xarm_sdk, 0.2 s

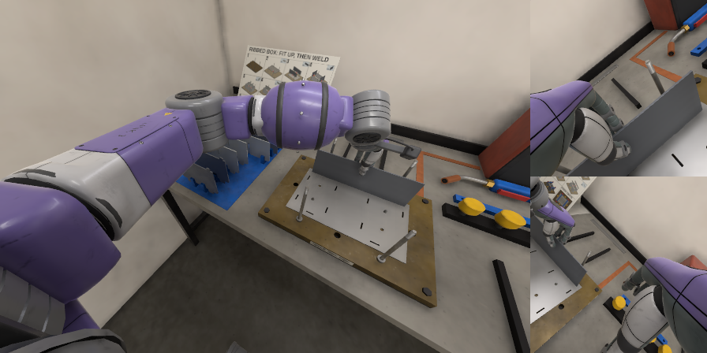R 489 -251 251, 0 0 -100, 96 30 0, 72, tips 15 -12 123, 16 105 124, 6 44 74, -10 40 66. L 618 -3 97, 7 -6 -100, -98 19 -8, 4, tips 15 -36 124, 21 -56 126, 4 -55 124, -12 -51 122. Base. Camera 173 42 431, 60 36 -71, 52 -85 0
right.set_servo_cartesian([489.4, -251.2, 250.9, 180.0, 0.0, 107.2])
right.set_gripper_position(633)
right.move_thumb(15.3, -12.1, 123.1)
right.move_index(15.5, 105.3, 123.9)
right.move_middle(6.0, 43.6, 74.4)
right.move_ring(-9.8, 40.4, 66.1)
left.set_servo_cartesian([617.8, -2.8, 97.0, -175.4, -2.4, -101.1])
left.set_gripper_position(37)
left.move_thumb(15.5, -36.3, 124.3)
left.move_index(20.9, -56.5, 126.3)
left.move_middle(4.3, -54.5, 124.4)
left.move_ring(-12.1, -51.2, 121.9)
base.move(0.0, 0.0, 0.0)

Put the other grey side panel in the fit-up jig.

right.set_servo_cartesian([489.4, -251.2, 251.1, 179.9, 0.0, 107.2])
right.set_gripper_position(628)
right.move_thumb(15.6, -11.3, 123.3)
right.move_middle(6.0, 43.6, 74.3)
right.move_ring(-9.8, 40.5, 66.1)
left.set_servo_cartesian([617.8, -2.5, 96.6, -175.4, -2.4, -101.1])
left.set_gripper_position(197)
left.move_thumb(15.5, -28.3, 123.8)
left.move_index(21.3, -66.1, 125.9)
left.move_middle(4.3, -64.4, 125.4)
left.move_ring(-12.1, -63.1, 122.4)
